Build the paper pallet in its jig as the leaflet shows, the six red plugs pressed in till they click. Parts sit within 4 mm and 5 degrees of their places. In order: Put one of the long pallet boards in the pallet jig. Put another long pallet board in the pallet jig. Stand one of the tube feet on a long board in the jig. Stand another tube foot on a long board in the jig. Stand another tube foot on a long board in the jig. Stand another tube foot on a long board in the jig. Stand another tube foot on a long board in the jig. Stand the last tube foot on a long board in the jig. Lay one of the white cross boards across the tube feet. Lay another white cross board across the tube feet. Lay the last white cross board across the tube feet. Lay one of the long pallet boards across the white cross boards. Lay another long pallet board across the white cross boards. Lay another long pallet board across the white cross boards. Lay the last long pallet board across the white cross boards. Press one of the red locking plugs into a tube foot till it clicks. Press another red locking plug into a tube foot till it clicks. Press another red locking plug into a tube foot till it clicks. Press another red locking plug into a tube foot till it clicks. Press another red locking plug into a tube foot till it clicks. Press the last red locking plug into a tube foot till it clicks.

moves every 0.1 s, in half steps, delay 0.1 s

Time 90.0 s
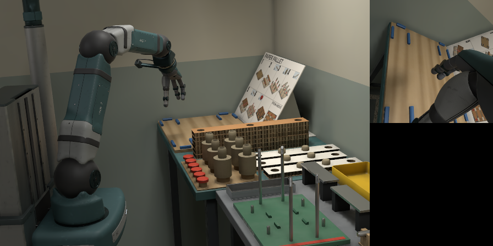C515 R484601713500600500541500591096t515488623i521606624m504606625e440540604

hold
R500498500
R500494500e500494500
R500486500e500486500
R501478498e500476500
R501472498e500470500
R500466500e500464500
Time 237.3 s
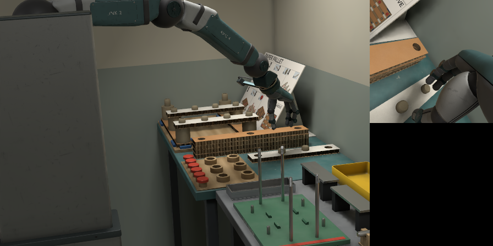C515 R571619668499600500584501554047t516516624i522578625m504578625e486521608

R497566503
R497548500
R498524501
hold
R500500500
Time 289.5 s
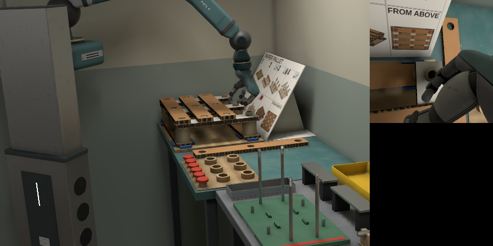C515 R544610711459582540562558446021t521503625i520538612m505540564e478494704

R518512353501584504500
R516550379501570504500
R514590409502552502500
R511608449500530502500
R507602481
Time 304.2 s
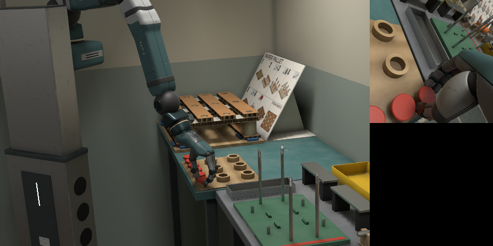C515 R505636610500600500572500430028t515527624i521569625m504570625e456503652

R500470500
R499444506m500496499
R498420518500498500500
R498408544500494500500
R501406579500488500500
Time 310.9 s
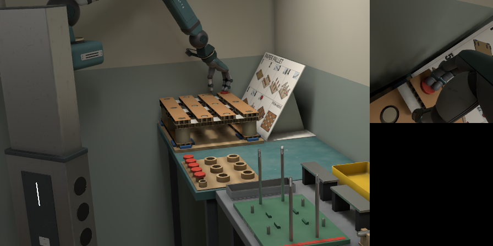C515 R529609797492600495585509552045t515516624i521576625m504577625e463486752

R490490454500506502500
R487490414500512500500
R484492383500518500500i500499499m500499499
R478498364500522500500
R477500360500524498500
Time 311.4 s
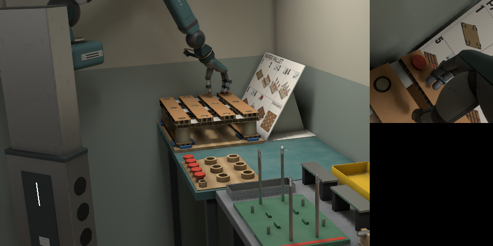C515 R525608778492600496590509544047t515516624i521579626m504578625e464477742

R477500356500524498500i500499500
R477500356500526498500
R475502355500528498500
R475506357500528498500
R475504359500530498500
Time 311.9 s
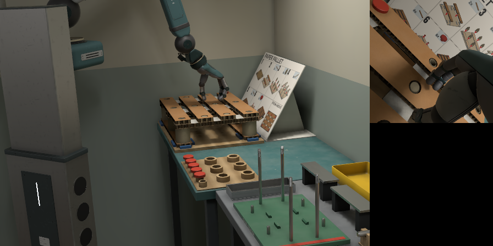C515 R519608746494600499597506524047t515516624i521577625m504578625e465471728

R475502359500530498500
R475502357498532498500
R475502355498534498500
R475500353498534498500
R477500354498534498500
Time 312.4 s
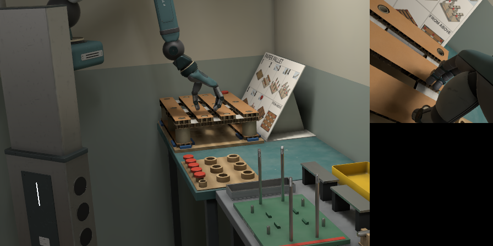C515 R512609708496600501600504493047t515516624i521577625m504578625e465469704

R476502351498536498500
R474504349498536498500
R472502349498534498500
R474502347496534497500
R476504349496532497500
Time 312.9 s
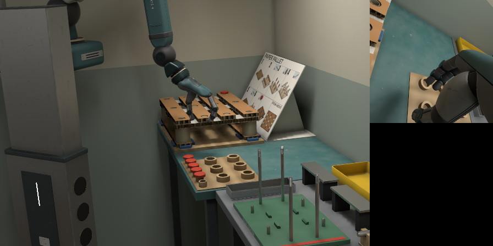C515 R506609675498600501594502465047t515516624i521577625m504578625e462470687

R480512352498532500500
R483530358498530500500
R488548365498526498500
R496566376498522500500
R503574391498516500500
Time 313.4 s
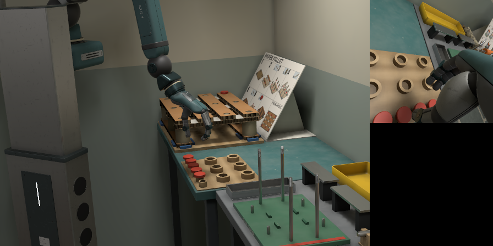C515 R502616637500600501580501440046t515516624i521577625m504578625e457481664

R503568418498512500500
R502550444498508498500
R500526470
R500510488
hold
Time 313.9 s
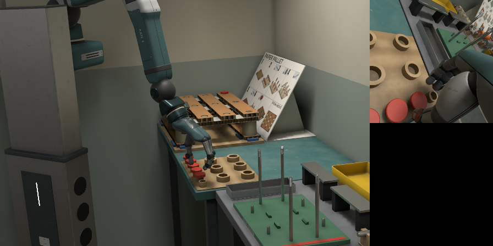C515 R503629621500600500575500433046t515516624i521577625m504578625e457493657

R500500498
R500498498500500500500
hold
R500506500
R500520500
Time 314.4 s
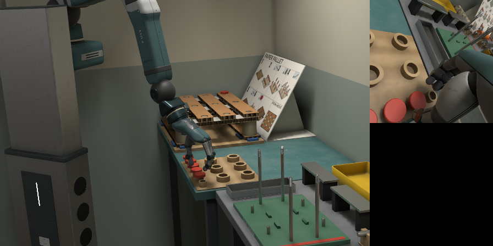C515 R503629621500600500575500433046t515516624i521577625m504578625e457493656

R500528500
R500532500
R500524500
hold
hold
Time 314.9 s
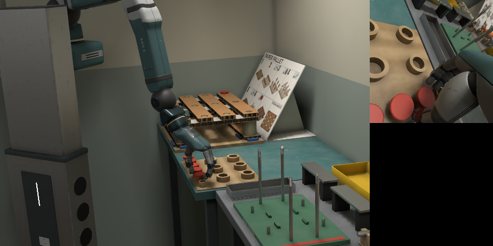C515 R503636621500600500575500433046t515516624i521577625m504578625e458499655

hold
R500502500t500512500i500488500m500489500
hold
R500502500t500511500i500488500m500488500
Rt500502500i500499500m500495500
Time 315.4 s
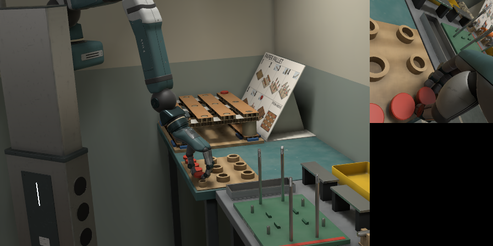C515 R503636621500600500575500433029t515524625i521568626m504568625e458500655

Rt500502499i500498499m500500499
Rt501508498i499495498m500500499
R500498500t501514497i499491498m500498499
R498480500t501513497m500497499
R498460502t501511497i500492498m500496499
R499434510500498500500t501508498i500493498
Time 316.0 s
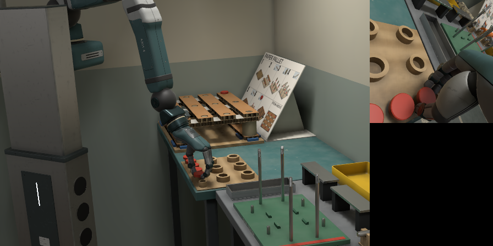C515 R503633621500600500574500433028t515525624i521567626m504568625e458496656

R501418524500496500500
R501410555500492500500t501509498m500497499
R498410587500486500500t501511498i500493498
R493422612500482500500t501513497i499492498m500497499
R489438626502480502500m500496499
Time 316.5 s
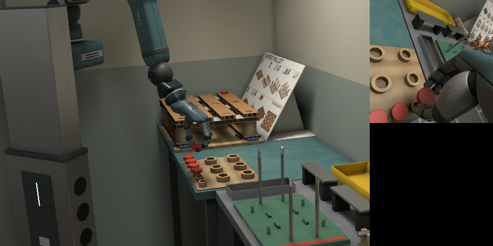C515 R502612634501600499579499439027t515525624i522567625m504567625e455474667

R484462633502476502500
R482482637502474500500i500491498
R479496640502474500500
R479500642502472500500
R477502642502468500500
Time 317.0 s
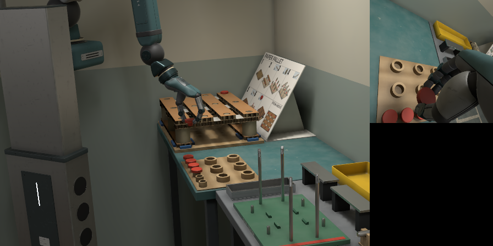C515 R497605667500600500590500457027t515525624i521567625m504567625e457465684

R475502644500466500500
R477500642502464500500
R479498640502462500500
R479498642502460500500
R478500646502458500500
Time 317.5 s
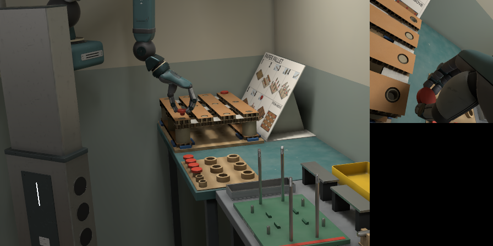C515 R491604702500600499599500488027t515525624i522567625m504567625e461464704

R480500649502458500500
R480498649502456500500
R476498646502456500500
R472496646502456500500
R473496644502458500500
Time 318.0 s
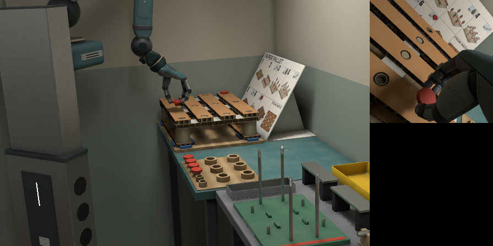C515 R486604733500600499598500522027t515525624i522567625m504567625e460463724

R473496644502458500500
R473496644502460500500
R473496644502462500500
R471500639502466502500
R470502631502468502500
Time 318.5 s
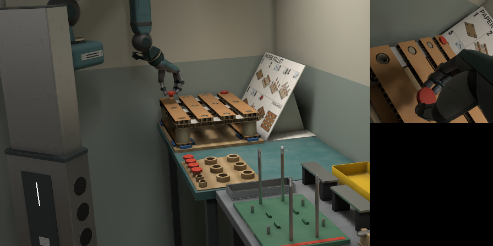C515 R479603771501600499582500557027t515525624i522567625m504567625e448463748

R474512599502476500500
R481518564502486500500
R490516533502494500500
Rt502509498i499494498m501498499
hold
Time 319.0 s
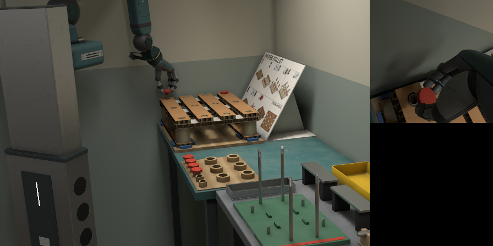C515 R475606789500600500573500569027t515525624i522567625m504567625e445466757

hold
R496506503i499494499
R495512505
R495520505500498500500
R496524503
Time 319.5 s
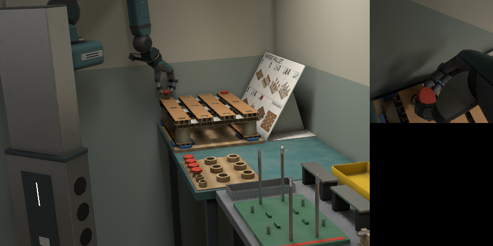C515 R474607790500600500573500569028t516525624i521567625m504568625e446467758

R498520502
R500512500
R500508500t500509498i500492498m500497499
R500510500t500511498m500496499
Rt501512498i500491498
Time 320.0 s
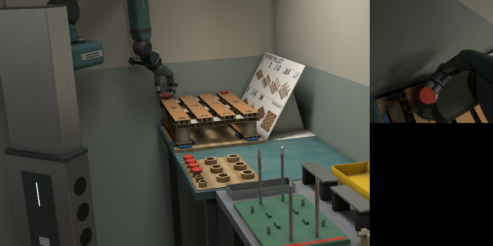C515 R474611790500600500572500569027t516525624i521567625m504568625e447471760

Rt501513497
hold
hold
R500500500
R500494500
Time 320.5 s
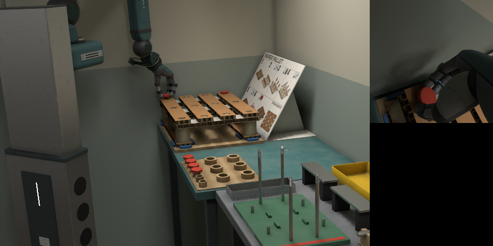C515 R474611790500600500572500569027t515525624i521567625m504567625e447471760

R502496500
R504500499500502500500
R504502501
R502502502
R498502502
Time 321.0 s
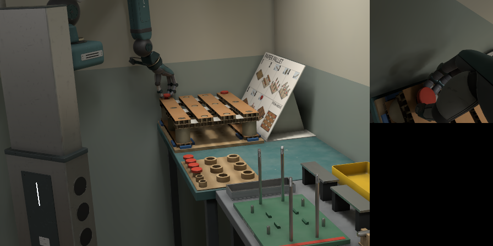C515 R475610791500600500573500569027t515525624i521567626m504568625e447471759

R496502499500500500500
R496502497
R498502498
R500504498
R502506500
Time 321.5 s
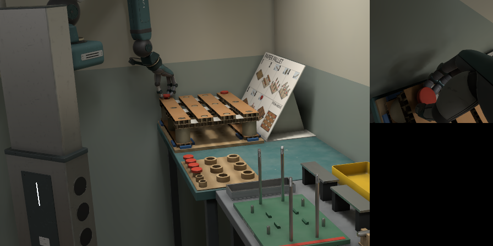C515 R474611790500600500573500569027t515525624i521567626m504568625e447471760

hold
R500504502
Rt503512497
hold
R500500500
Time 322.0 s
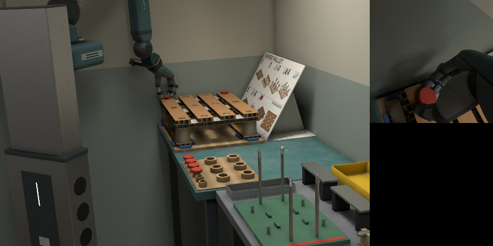C515 R474612791500600500573500569027t515525624i521567626m504568625e448472760

hold
Rt501509498i499493498m500497499
Rt500503500i500498500m500499500
Rt500499500i500501500m500501500
Rt500497500i500503500m500503500
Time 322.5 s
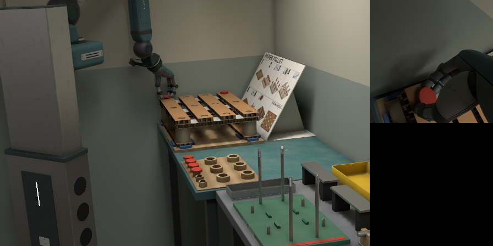C515 R474612791500600500573500569028t515524624i521567626m504568625e448472760

R500494500t500495500i500505500m500505500
R500482500t500490500i500511500m500510500
R498470498t500494500i500508500m500508500
R489476490496500503500m500505500
R480488481491500509500m500501500
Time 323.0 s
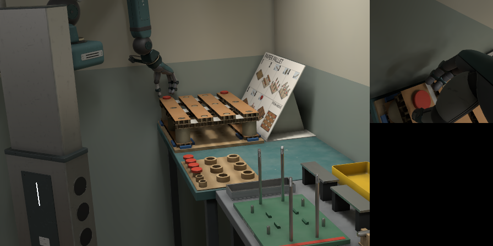C515 R473607790499600500573501569047t515516624i521578626m504578625e446467758

R477498477490500511500
R477502479490500511500
R484510488
R495516495
R500516500
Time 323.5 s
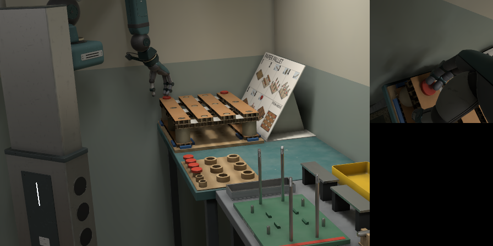C515 R468608785492599493572510569047t515516624i521578626m504578625e444466757

R500514500
hold
Ri500501500
hold
hold
R503500480498504502500i500502500m501501501
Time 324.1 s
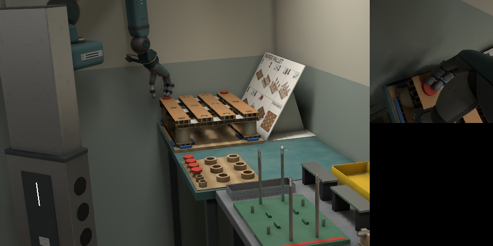C515 R469609786493600494572509569046t515516624i521577625m504577625e445467758

R508490457498510502500
R519490418500520500500
R525494388500530500500i500499500
R530498371500536498500i500499500
R530500365500538498500
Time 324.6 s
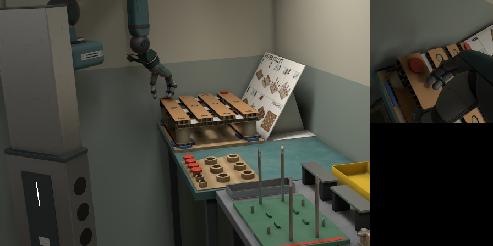C515 R472608768492600496583509556047t515516624i521578625m505578626e452465747

R531500363501542496500
R531500361501544496500
R535502359499544496500
R537502358498544498500
R535502357498544498500
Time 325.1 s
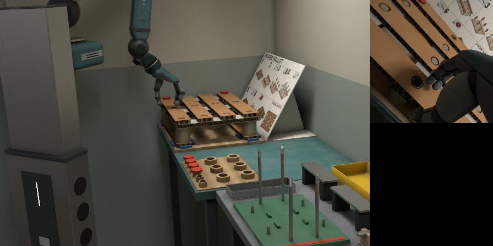C515 R479608738494600499597506525047t515516624i521578625m505578626e461466729

R531500357499544496500
R527500356499542496500
R525498356499542496500
R527500358498540498500m499500499
R529502359498538498500
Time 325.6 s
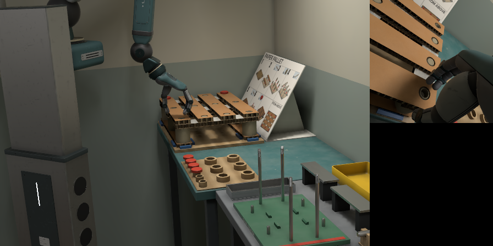C515 R488608700496600501598504483047t515516624i521578625m505578626e463466698

R527502358496534497500
R527502358497532496500
R527504358497530496500
R527510358496530497500
R523526362498526498500
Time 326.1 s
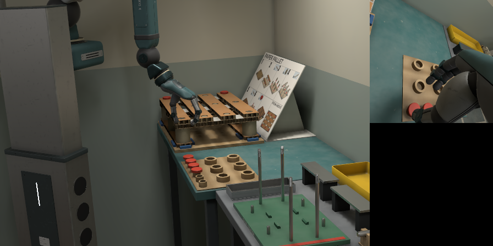C515 R495609669499600501591502458047t515516624i521578625m504578625e459468682

R520546367498524498500
R514564383498520498500
R509574400498516500500
R504564426498512500500
R501548448498508500500
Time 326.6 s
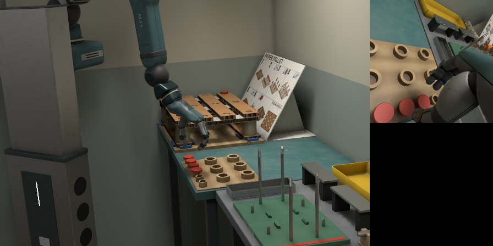C515 R500624637499600501580501440047t515516624i521578625m504578625e459486662

R500526472
hold
hold
hold
R502514498
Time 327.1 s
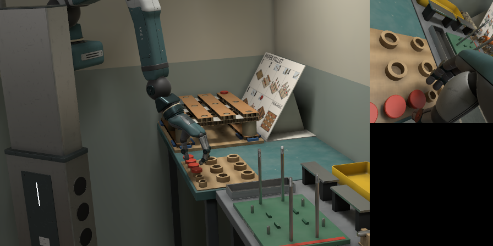C515 R500628632499600500578500438047t515516624i521578625m504578625e459490660

R503528496
R502536498
R502534502
R502520502
hold
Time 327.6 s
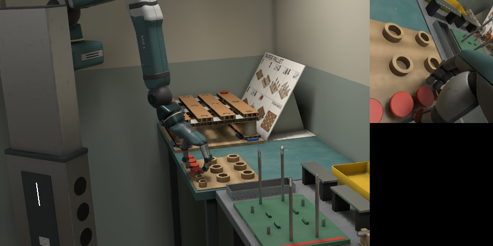C515 R501636632499600500578501438047t515516624i521578625m504578625e461497659

hold
R500500500t500506500i500494500m500495500
R502502500t500512500i500488500m500489500
Ri500488500m500489500
Rt500510500i500489500m500489500
Rt500498500i500499500m500501500
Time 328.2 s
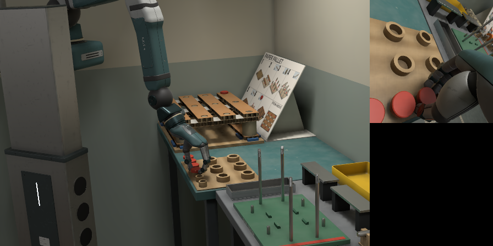C515 R501636632500600500578500438029t515525624i521568626m504569625e461497659

R500500500t500504499i500497499m501500500
R500498502t501509498i499495498m501499499
R500480502t501513497i499492498m500496499
R500458502i499492498
R498432512500498500500t501513497i500490497m500494498
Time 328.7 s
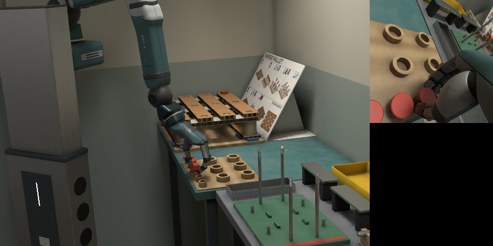C515 R501632632500600500578500438027t515526624i521567626m504569625e460493660

R498414528500496500500
R502406559500490500500
R506408590500482500500i499491498
R515424615500476500500
R525444629500472500500
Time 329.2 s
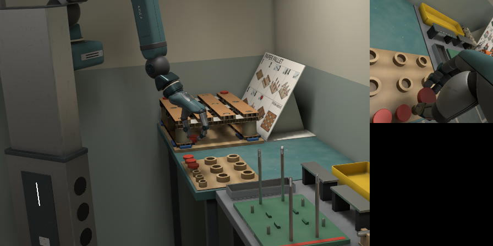C515 R501611646500600499584499445027t515526624i522566625m504568625e457476669

R536468634502468500500
R544484637502466502500
R549494642502466502500
R553496644502466500500
R555498647502466498500
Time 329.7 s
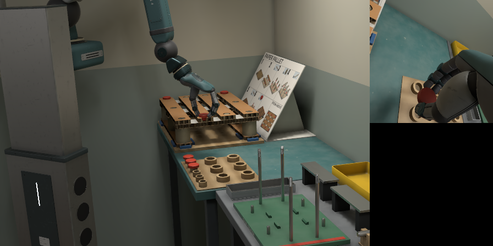C515 R511605679500600499596500471027t515526624i521567625m504568625e460467689

R553498648502466498500
R553498646502466500500
R555496643502468500500
R554496640502470500500
R549496642502472498500
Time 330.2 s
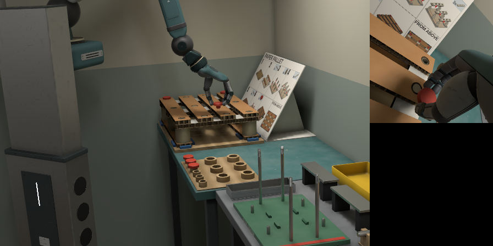C515 R525604714500600500600500500027t515526624i521566625m504568625e465468709

R549496644500472498500
R551496644500472500500
R550498640500476500500
R547500627502478498500
R536508596500484498500
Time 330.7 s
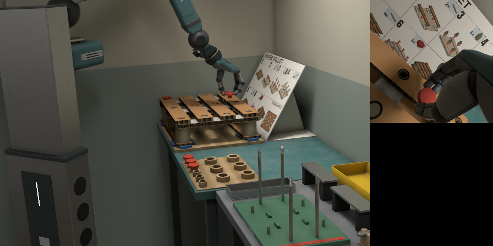C515 R539603751500600500597500525027t515526624i521566625m504568625e467475729

R522516561500490500500
R510516530
Rt501509498i500494499m500496499
R499500504
hold
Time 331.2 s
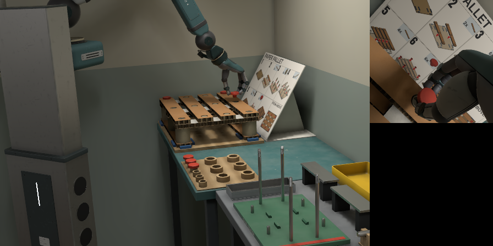C515 R542605759500600500596500530027t515526624i522567626m504568625e469479733

R500500502500500498500
R500500500
R502504500
R506508501
R506516503
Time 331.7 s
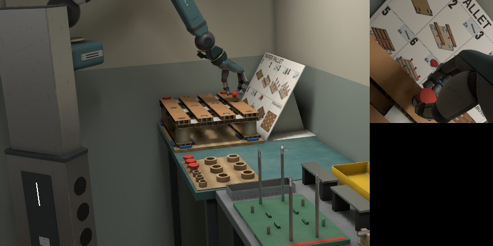C515 R542606760500600500595500530027t515525624i522566626m504568625e469480733

R502520500
R500518500
R502514500
R500512500
R500510500
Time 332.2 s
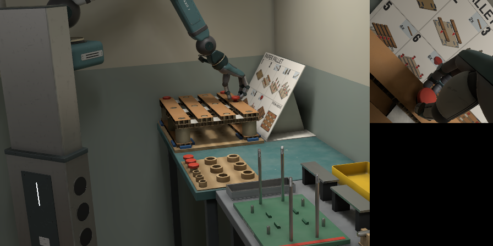C515 R543610760500600500596500530027t515525624i522566626m504568625e470483734

R500508500
R500508500
hold
R500504500
hold
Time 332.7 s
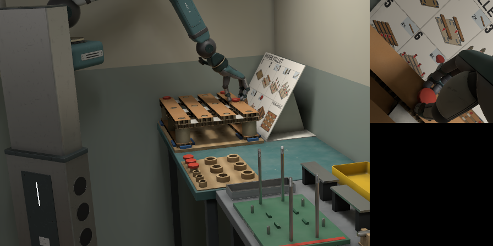C515 R543612760500600500596500530027t515525624i522566626m504568625e471485734

hold
Rt501507499i499496499m500497500
R500502500t500502500i500498500m500499500
Rt500499500i500501500m500501500
R500498500t500497500i500503500m500503500
R500484500t500495500i500506500m500505500
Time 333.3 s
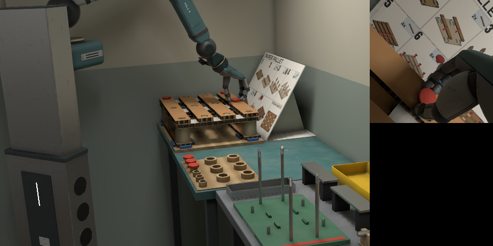C515 R543612760501600500596499530029t515524625i522567626m504569626e471485734

R498472500500500502500t500490500i500512500m500510500
R486474496499500506500t500493500i500509500m500507500
R475486493496500512500t500496500
R469498490496500514500
R469504488496500514500
